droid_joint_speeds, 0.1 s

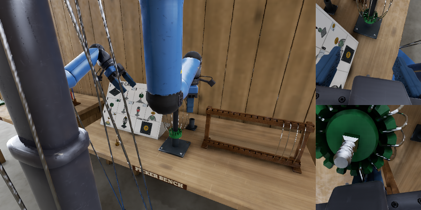R joints 0 -6 111 0 -106 -109, 397 -215 967, 0 0 -100, 94 33 0, 6. L joints 4 -14 124 44 -104 -75, 353 83 1057, 6 -67 -74, -100 -9 0, 94. Torso joints 841. Base. Camera -331 -381 1309, 84 38 -40, 40 -92 -3

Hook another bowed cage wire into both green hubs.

[0.00, -0.01, -0.05, 0.00, 0.06, 0.00, 1.00, 0.00, 0.00, 0.00, 0.00, 0.00, 0.00, 0.00, 0.000, 0.000, 0.000, 0.00]
